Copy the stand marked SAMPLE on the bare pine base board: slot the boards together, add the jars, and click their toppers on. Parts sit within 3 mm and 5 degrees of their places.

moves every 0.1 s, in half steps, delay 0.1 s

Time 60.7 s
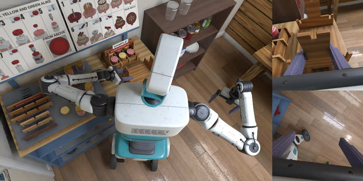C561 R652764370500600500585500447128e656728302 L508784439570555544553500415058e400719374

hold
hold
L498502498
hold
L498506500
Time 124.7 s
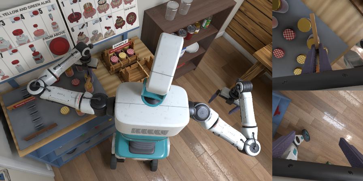C561 R652765370500600500585500447128e656727301 L445763419500600500600500493008e396706367

L595480528500468498500
L596484526500468498500e546490586
L593490528500466498500
L595494532500468498500
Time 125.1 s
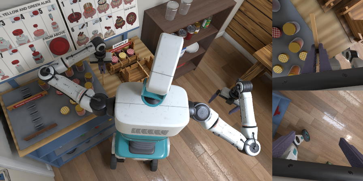C561 R652765370500600500585500447128e656727301 L469759426500600500598500521008e406704387

L595498534500472498500
L595500534502476500500
L593500534502476500500e571488563
L593500534500476498500
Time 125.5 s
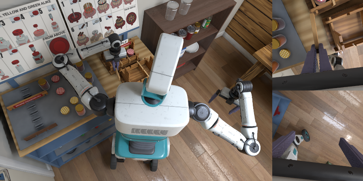C561 R652765370500600500585500447128e656727301 L487759432499600500592501538008e422703403

L593500534500476498500
L590506535502482498500
L588516537502488498500
L573536533
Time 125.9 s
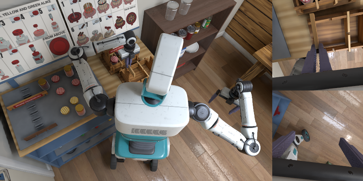C561 R652765370500600500585500447128e656727301 L507760440500600499585500552008e441703414

L555558527
L530578516e525532509
L511588507
L500578504
